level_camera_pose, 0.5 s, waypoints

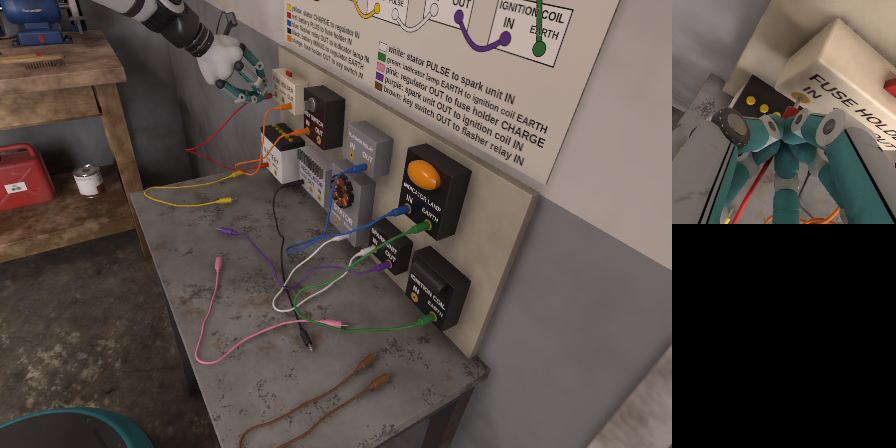R -156 326 922, 61 71 35, 28 21 -93, 6, tips 0 -11 146, 8 -3 144, 7 9 146, -5 10 145, -9 -5 146. Base. Camera 553, 3 59 80, 100 -5 0
R461582480561571535528521407006t500500500i500500500m500500500r500500500l500500500 B500500500

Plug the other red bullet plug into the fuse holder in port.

R462582481561571535528521407000t500509495i492503495m493491493r504490494l510505494
